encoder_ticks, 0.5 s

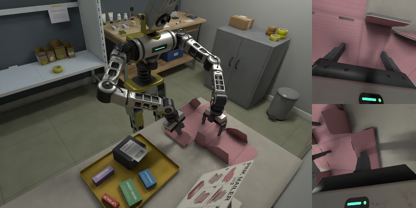R joints 77 50 -96 101 -98 54 -129, 473 -156 909, 20 33 -92, 5 -94 -33, 0. L joints 75 6 -91 51 -100 78 -44, 546 43 875, 0 0 -100, 100 -1 0, 106. Torso joints 467. Base. Camera 927 -755 1684, -58 53 -62, 65 76 4
2922,2616,961,3201,928,2662,581,0,2903,2114,1007,2627,914,2941,1542,106,467,0,0,2048

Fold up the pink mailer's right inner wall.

2934,2608,943,3200,899,2683,599,0,2894,2111,1003,2620,911,2931,1538,106,466,0,0,2048
